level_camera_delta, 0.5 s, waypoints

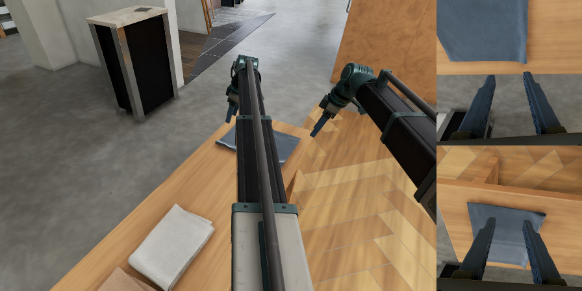R 342 555 759, -24 95 18, -52 4 -86, 40. L 41 555 860, -18 95 24, -52 12 -85, 40. Camera 1158, -1 63 77, 100 2 0

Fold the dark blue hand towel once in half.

R579500502496501502500 L500499500500500500500
